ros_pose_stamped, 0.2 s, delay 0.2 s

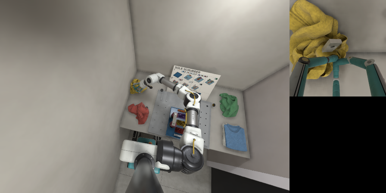R 576 195 849, 4 56 -83, -84 47 28, 1, tips 0 -5 199, -4 4 193, -10 0 196. Base. Camera 47 5 1910, 40 7 -92, 16 -99 0
pose: {position: {x: 0.5762, y: 0.1949, z: 0.8488}, orientation: {x: -0.449, y: 0.844, z: 0.247, w: 0.155}}
gripper: {position: 0.0008}
thumb: {thumb_x: 0.0000, thumb_y: -0.0051, thumb_z: 0.1987}
index: {index_x: -0.0043, index_y: 0.0036, index_z: 0.1925}
middle: {middle_x: -0.0098, middle_y: 0.0004, middle_z: 0.1964}
base: {forward: 0.0000, left: 0.0000, turn_left: 0.000}

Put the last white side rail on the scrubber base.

pose: {position: {x: 0.5689, y: 0.1922, z: 0.8482}, orientation: {x: -0.451, y: 0.846, z: 0.243, w: 0.150}}
gripper: {position: 0.0000}
thumb: {thumb_x: 0.0000, thumb_y: 0.0036, thumb_z: 0.1956}
index: {index_x: -0.0045, index_y: -0.0031, index_z: 0.1919}
middle: {middle_x: 0.0091, middle_y: -0.0055, middle_z: 0.1886}
base: {forward: 0.0000, left: 0.0002, turn_left: 0.000}
